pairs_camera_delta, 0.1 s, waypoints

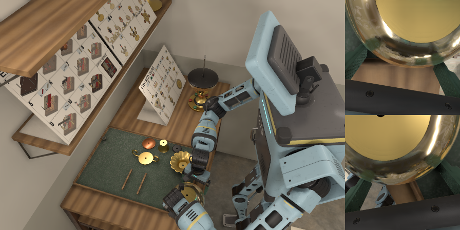R 106 348 1374, -8 78 63, -86 -37 34, 110. L 27 448 1284, 10 55 83, 86 37 -35, 109. Base. Camera 1274, -1 -67 -74

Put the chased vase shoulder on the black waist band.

R: position x=-4 y=+4 z=-4 rotation rx=-0.3 ry=+0.3 rz=-0.2 | L: position x=+4 y=-5 z=+4 | base forward=+0 left=+0 turn_left=+0.0
